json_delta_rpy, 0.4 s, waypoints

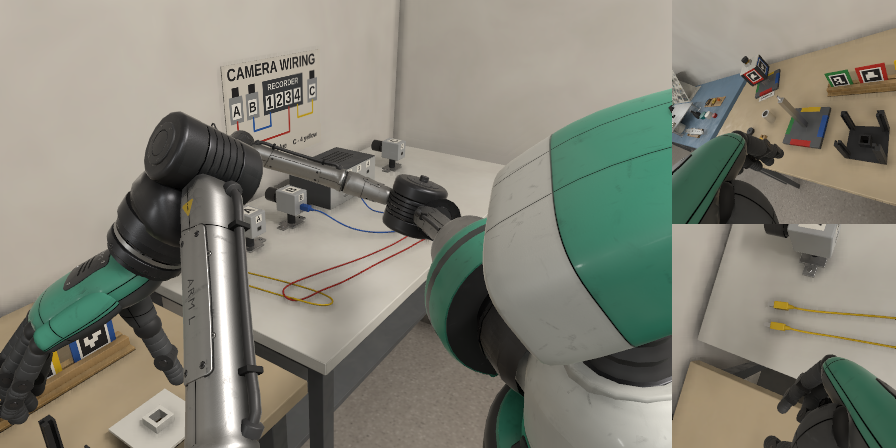R 506 -658 150, 85 16 -51, -38 -49 -79, 13, tips 15 27 124, 15 67 126, 6 43 74, -10 40 67, -21 39 60. L 491 -81 296, 0 0 -100, -100 0 0, 96, tips 15 12 123, 21 -106 124, 4 -106 125, -13 -107 122, -28 -104 102. Base. Camera 356 298 612, -15 -89 -43, -99 17 0

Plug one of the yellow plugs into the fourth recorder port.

{"right": {"position": {"x": -16.1, "y": -48.7, "z": -15.8}, "rotation": {"roll": -23.6, "pitch": 13.8, "yaw": -4.0}, "thumb": {"thumb_x": 0.1, "thumb_y": 0.0, "thumb_z": 0.0}, "index": {"index_x": -0.1, "index_y": -0.2, "index_z": 0.0}, "middle": {"middle_x": -0.1, "middle_y": 0.1, "middle_z": 0.2}, "ring": {"ring_x": -0.9, "ring_y": 0.0, "ring_z": -0.4}, "little": {"little_x": 0.4, "little_y": 0.0, "little_z": 0.0}}, "left": {"position": {"x": -0.1, "y": -0.1, "z": 0.1}}, "base": {"forward": 0.2, "left": 0.2, "turn_left": 0.0}}
